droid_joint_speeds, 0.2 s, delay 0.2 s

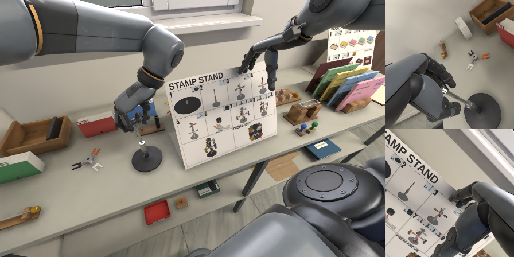R joints 47 147 -58 115 -40 44 162, 421 -436 267, 0 0 -100, 100 0 0, 96, tips 17 -13 122, 29 106 124, 6 107 125, -18 107 121. L joints 130 11 -120 61 -52 102 -38, 501 -67 183, 0 1 -100, -2 -100 -1, 26, tips 16 -25 123, 25 -68 125, 6 -68 125, -13 -40 66. Torso joints 504. Base. Camera 120 -40 510, 61 -35 -72, -49 -87 0

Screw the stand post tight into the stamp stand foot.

[0.01, 0.00, 0.00, -0.01, 0.01, 0.02, -0.01, 0.00, 0.000, 0.000, 0.000, 0.000, 0.000, 0.000, 0.000, 0.000, 0.000, 0.000, 0.000, 0.000, -0.32, -0.09, -0.21, -0.59, 0.81, 0.35, 1.30, 0.73, 0.000, 0.000, 0.000, 0.000, 0.000, 0.000, 0.000, 0.000, 0.000, 0.000, 0.000, 0.000, -0.007, 0.000, 0.000, 0.00]
